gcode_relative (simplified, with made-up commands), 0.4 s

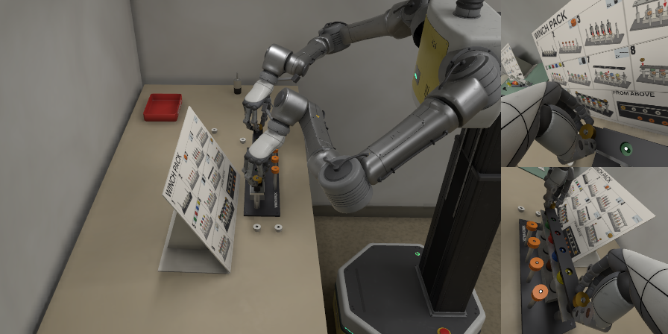R 599 -137 122, 0 0 -100, 68 73 0, 20, tips 15 31 134, 27 67 135, 7 69 135, -11 47 60. L 597 151 122, 1 0 -100, -68 -73 -1, 20, tips 16 -33 134, 27 -68 136, 6 -69 136, -11 -46 60. Base. Camera 583 1278 988, 2 -80 -59, -100 -3 0

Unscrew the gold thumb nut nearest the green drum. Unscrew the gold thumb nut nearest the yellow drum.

T1 G91 G1 X-0.4 Y-0.1 Z0.6 A-0.5 B0.1 C-27.3 S26.6
T1 M100 (thumb) -1.4 -5.3 0.2
T1 M100 (index) 0.5 5.2 0.2
T1 M100 (middle) -0.1 5.1 0.3
T2 G91 G1 X0.0 Y0.0 Z-0.3 A0.2 B-0.3 C-27.3 S26.3
T2 M100 (thumb) -1.3 5.0 0.2
T2 M100 (index) 0.2 -5.2 0.2
T2 M100 (middle) -0.1 -5.6 0.5
